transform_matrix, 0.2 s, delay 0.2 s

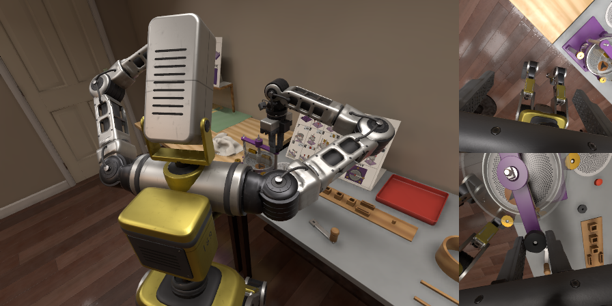R 368 -170 264, 1 0 -100, 85 -53 1, 29. L 375 150 437, 0 0 -100, 0 -100 0, 110. Base. Camera -339 -269 704, 78 31 -54, 31 -95 -10
right matrix: 0.529 0.849 0.005 0.368 0.849 -0.529 -0.002 -0.170 0.001 0.006 -1.000 0.264; gripper: 0.029
left matrix: 1.000 0.001 0.001 0.375 0.001 -1.000 0.000 0.150 0.001 0.000 -1.000 0.437; gripper: 0.110
base: 0.000 0.000 0.000

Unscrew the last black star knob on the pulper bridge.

right matrix: 0.536 0.844 0.005 0.368 0.844 -0.536 -0.002 -0.170 0.001 0.006 -1.000 0.263; gripper: 0.041
left matrix: 1.000 0.001 0.000 0.376 0.001 -1.000 0.000 0.150 0.000 0.000 -1.000 0.437
